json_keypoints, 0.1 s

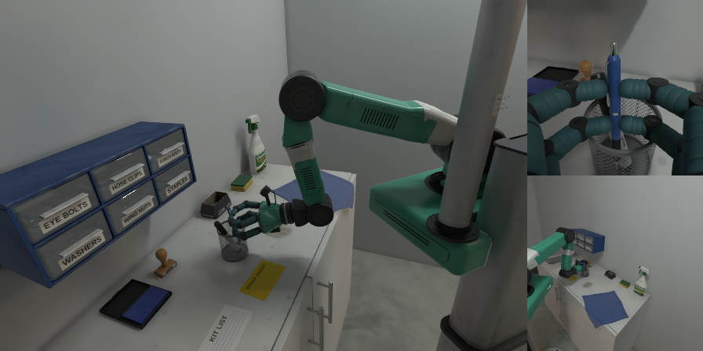R 308 523 121, 43 89 -16, 90 -44 0, 8, tips 18 -13 130, 18 11 130, -18 11 130, -18 -10 130. Camera -397 626 598, 86 -26 -44, -33 -94 -9
{"arm": {"points": [255.5, 416.6, 139.9, 295.1, 529.2, 120.9, 320.0, 517.0, 120.9], "thumb": [18.4, -13.1, 130.1], "index": [18.4, 10.7, 130.2], "middle": [-18.4, 10.6, 130.1], "ring": [-18.4, -10.5, 129.9]}}

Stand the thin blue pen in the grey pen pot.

{"arm": {"points": [255.5, 416.6, 143.0, 295.5, 529.0, 124.1, 319.6, 517.2, 124.0], "thumb": [18.4, -13.2, 130.2]}}
